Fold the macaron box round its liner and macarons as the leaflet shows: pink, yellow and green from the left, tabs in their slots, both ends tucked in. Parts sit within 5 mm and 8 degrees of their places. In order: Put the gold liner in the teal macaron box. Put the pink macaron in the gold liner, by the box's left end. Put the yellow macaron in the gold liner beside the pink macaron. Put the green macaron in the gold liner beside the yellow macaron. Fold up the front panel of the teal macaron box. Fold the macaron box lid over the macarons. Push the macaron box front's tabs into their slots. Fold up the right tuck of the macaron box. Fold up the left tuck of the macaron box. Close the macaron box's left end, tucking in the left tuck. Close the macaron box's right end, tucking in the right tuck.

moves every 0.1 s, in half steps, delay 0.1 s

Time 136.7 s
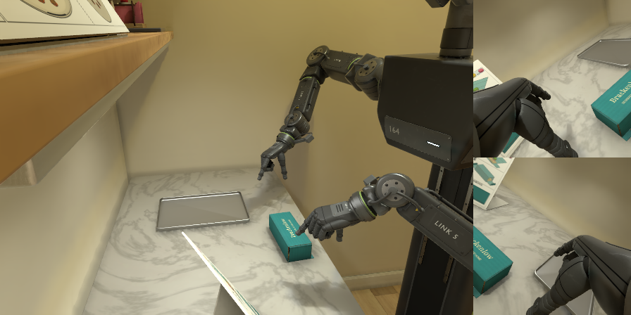C522 R525615488494595469411481458060t513490603i513588604m505537562r492534556l482533550e578533564 L543614408481595525598519500060t513510603i513413605m505463562r492467556l482467550e628603349

hold
hold
hold
hold
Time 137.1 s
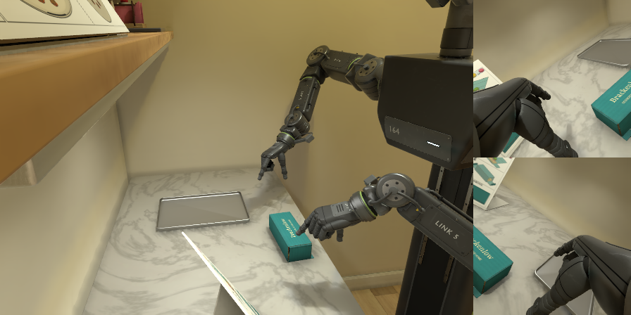C522 R525615488494595469411481458060t513490603i513588604m505537562r492534556l482533550e578533564 L543614407481595525598519500060t513510603i513413605m505463562r492467556l482467550e628603349

hold
hold
hold
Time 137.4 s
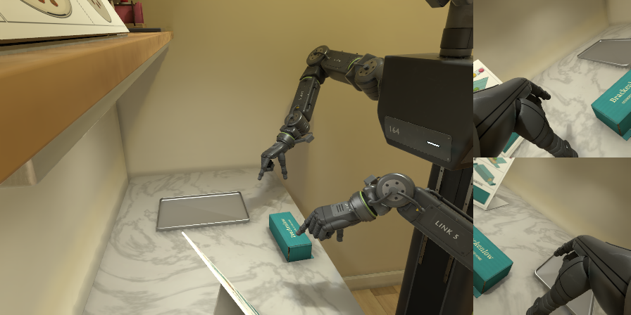C522 R525615488494595469411481458060t513490603i513588604m505537562r492534556l482533550e578533564 L543614407481595525598519500060t513510603i513413605m505463562r492467556l482467550e628603349

hold
hold
hold
hold
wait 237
done
